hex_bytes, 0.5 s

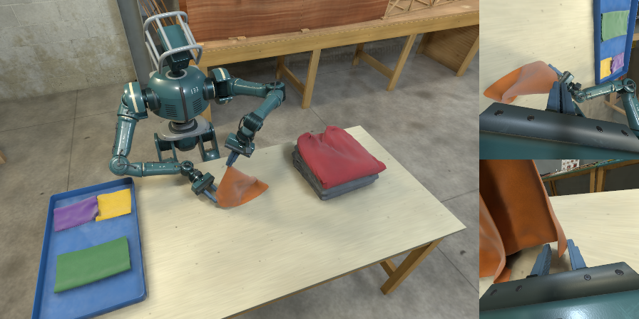R -103 1078 844, 73 32 -60, -63 0 -77, 32. L -41 842 839, -44 88 -15, -89 -43 14, 2. Base. Camera 1938, 0 70 71, 100 0 0

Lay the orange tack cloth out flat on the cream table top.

80282F80B7FB7E57F7FFF800800800800800800F34800800800
